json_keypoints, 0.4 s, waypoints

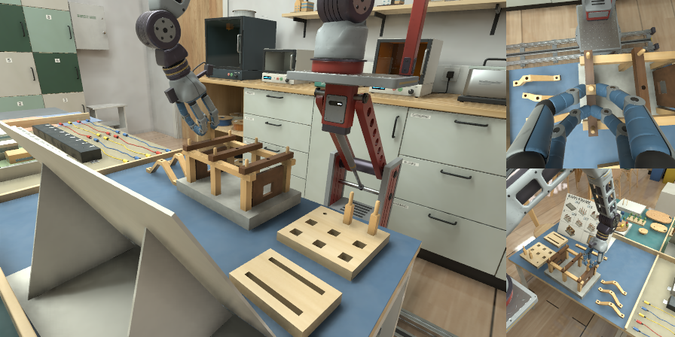R 606 -137 174, -44 4 -90, 7 100 1, 7, tips 18 -11 146, 18 12 147, -18 5 145, -18 -5 145. Base. Camera 1093 470 356, -70 -62 -36, -67 74 3
{"arm": {"points": [658.9, -142.4, 281.4, 605.4, -150.8, 173.4, 607.3, -123.7, 173.8], "thumb": [17.9, -10.7, 146.1], "index": [18.4, 12.4, 146.7], "middle": [-18.4, 4.6, 144.9], "ring": [-18.4, -4.9, 145.0]}, "base": [0.0, 0.0, 0.000]}

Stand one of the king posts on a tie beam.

{"arm": {"points": [658.9, -142.4, 277.7, 605.6, -147.2, 169.8, 607.0, -127.3, 170.1], "thumb": [18.1, 14.9, 131.7], "index": [18.4, -24.8, 123.5], "middle": [-18.4, -27.1, 123.0], "ring": [-18.4, 26.9, 123.0]}}
